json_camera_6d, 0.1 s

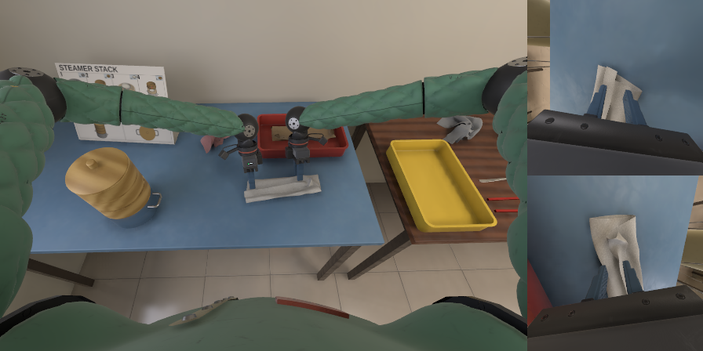R 130 -2 871, 7 87 49, 15 48 -86, 28. L -43 27 851, 8 87 49, -15 -48 86, 31. Base. Head 0 55. Camera 752, 0 -57 -82
{"right": {"position": [0.130, -0.002, 0.871], "rotation": [0.985, -0.137, 0.100, 0.155, 0.480, -0.864], "gripper": 0.028}, "left": {"position": [-0.043, 0.027, 0.851], "rotation": [-0.986, 0.141, -0.092, -0.149, -0.479, 0.865], "gripper": 0.031}, "base": [0.000, 0.000, 0.000], "head": [0.002, 0.959]}

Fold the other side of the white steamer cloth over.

{"right": {"position": [0.129, -0.010, 0.868], "rotation": [0.986, -0.137, 0.097, 0.158, 0.557, -0.815], "gripper": 0.031}, "left": {"position": [-0.045, 0.019, 0.847], "rotation": [-0.986, 0.140, -0.094, -0.156, -0.558, 0.815], "gripper": 0.027}, "base": [0.000, 0.000, 0.000], "head": [0.003, 0.959]}
